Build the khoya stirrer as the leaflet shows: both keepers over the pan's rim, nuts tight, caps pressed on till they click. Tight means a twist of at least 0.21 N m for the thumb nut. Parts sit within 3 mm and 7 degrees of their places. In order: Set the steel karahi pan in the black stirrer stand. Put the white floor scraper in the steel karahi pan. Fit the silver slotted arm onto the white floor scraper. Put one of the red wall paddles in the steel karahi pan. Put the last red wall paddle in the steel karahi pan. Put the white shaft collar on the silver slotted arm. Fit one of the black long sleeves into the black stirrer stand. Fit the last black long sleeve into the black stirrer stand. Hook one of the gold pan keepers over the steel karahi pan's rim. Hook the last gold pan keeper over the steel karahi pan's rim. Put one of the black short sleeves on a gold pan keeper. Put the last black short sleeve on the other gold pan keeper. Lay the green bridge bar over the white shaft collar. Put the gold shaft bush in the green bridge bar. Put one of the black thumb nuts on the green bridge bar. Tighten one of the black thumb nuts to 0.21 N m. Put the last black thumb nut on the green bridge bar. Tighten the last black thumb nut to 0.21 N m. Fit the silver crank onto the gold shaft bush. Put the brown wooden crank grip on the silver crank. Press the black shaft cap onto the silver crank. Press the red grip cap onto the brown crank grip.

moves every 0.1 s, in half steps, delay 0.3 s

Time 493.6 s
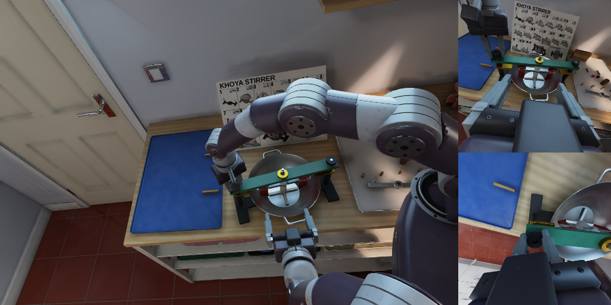C553 R471696360500600500591500541031e522595341 L510680325494540592600500506094e531592255

R502502497500588500500
R502502497500588500500
R501502496500588500500
R501502496500590500500
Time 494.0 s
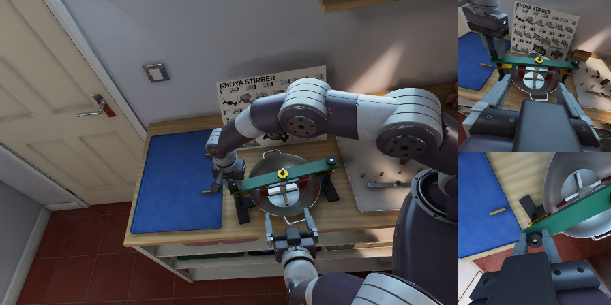C553 R471696360500600500597500477031e522595341 L510680325494540592600500506094e531592255

R500502497500588500500
R500502497500588500500
R501502498500586500500
R501502498500570500500
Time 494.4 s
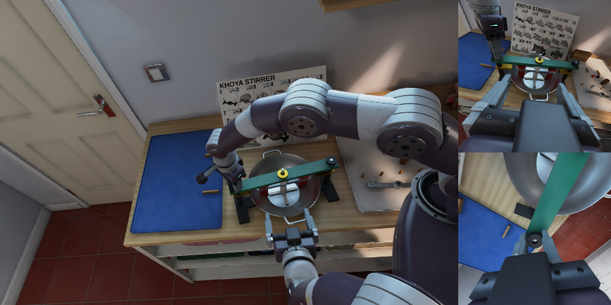C553 R471696360500600500563500423031e522595341 L510680325494540592600500506094e531592255

R500502497500552500500
R500502497500528500500
R500502497500510500500
hold
